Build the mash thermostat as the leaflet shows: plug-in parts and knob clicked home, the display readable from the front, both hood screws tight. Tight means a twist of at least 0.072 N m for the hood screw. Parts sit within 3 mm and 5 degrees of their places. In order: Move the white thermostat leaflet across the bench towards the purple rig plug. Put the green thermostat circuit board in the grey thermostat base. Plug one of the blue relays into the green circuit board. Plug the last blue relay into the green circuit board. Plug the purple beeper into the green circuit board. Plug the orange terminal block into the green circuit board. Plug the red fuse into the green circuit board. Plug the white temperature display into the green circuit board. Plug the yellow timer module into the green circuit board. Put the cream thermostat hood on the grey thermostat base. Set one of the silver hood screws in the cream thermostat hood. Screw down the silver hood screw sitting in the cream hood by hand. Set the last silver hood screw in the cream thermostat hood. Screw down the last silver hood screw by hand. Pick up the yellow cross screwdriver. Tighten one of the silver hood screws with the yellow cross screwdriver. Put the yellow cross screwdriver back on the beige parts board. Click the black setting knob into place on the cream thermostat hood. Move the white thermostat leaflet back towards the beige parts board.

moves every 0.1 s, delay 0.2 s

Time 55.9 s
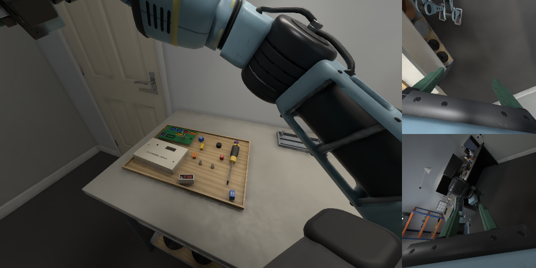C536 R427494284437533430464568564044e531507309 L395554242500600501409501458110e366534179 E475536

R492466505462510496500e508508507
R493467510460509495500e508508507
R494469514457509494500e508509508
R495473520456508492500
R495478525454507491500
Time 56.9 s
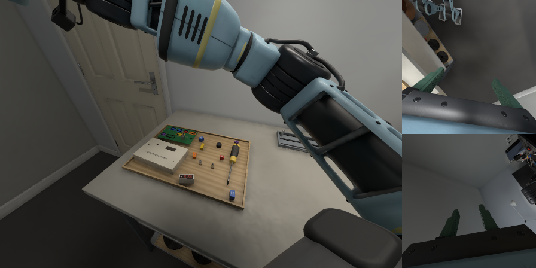C536 R420468302411463473494568427044e541517317 L395554242500600501409501458110e366533179 E475536

R500528533452505486500
R502537530453506485500
R504544527454507485500e510509505
R506551524456508484500
R511555521459510483500
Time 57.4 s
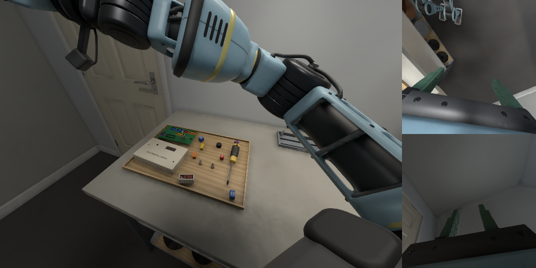C536 R420481317403478507494495400044e545521319 L395554242500600501409501458110e366533179 E475536

R515559517462511483500e511507504
R520562515465513482500e511504503
R525563513468514481500
R531563511472515480500
R535560509475516480500
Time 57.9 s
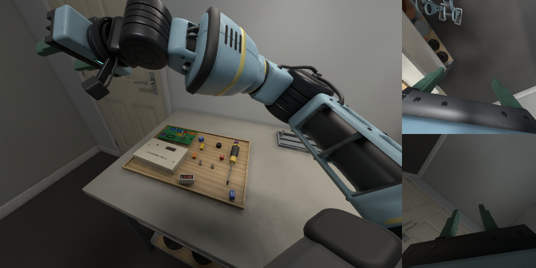C536 R428512327407522528464437431044e551525322 L395554242500600501409501458110e366533179 E475536

R539557507478517479500
R542554506481517479500
R545549505484516480500
R546544504486515480500
R547540502488515480500
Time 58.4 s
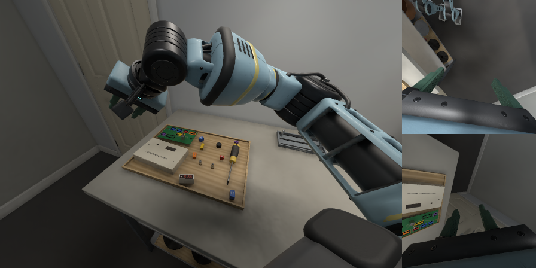C536 R451545332437569535423439480044e560529323 L395554242501600501409501458110e367533179 E475536

R546534500490514481500
R545529499491513482500
R543525499492512483500
R541521498494511484500
R537517497495510485500
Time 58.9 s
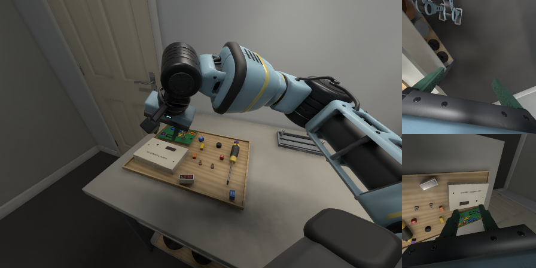C536 R473562332469590532407465508044e565530324 L395554242501600501409501458110e366533179 E475536

R533512497495509487500e504503500
R529510497496508489500e505506501
R526508497497506490500
R521505497498505491500
R517506497498504493500
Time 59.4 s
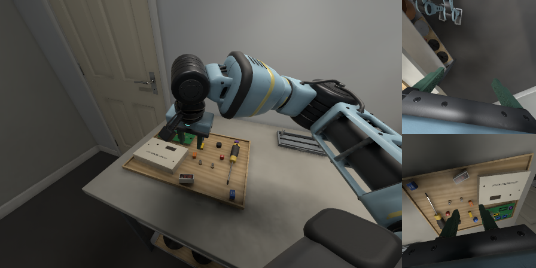C536 R493570331498596527404491527044e569533324 L395554242500600501409501458110e366534179 E475536

R513503498499503495500
R509502499499502496500
R504501500
R501500500
hold
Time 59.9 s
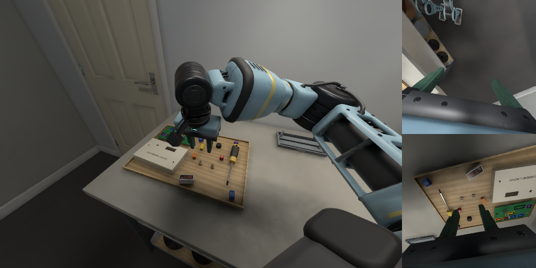C536 R499572330508597524405500532044e571533324 L395555242500600501409501458110e366534179 E475536

hold
R494503513e497493499
R487506529e492485498
R480509545500501500500e483489499
R476511556e473499501
R474513561e466506501
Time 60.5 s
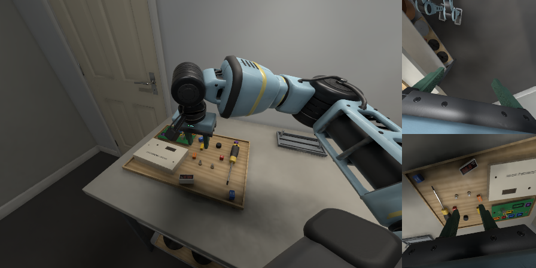C536 R494574340509597524406501533044e567528323 L395554242500600501409501458110e366534179 E475536

R475513561501500501500e462509500
R477512555e460510498
R479508549
R484509537
R490509524
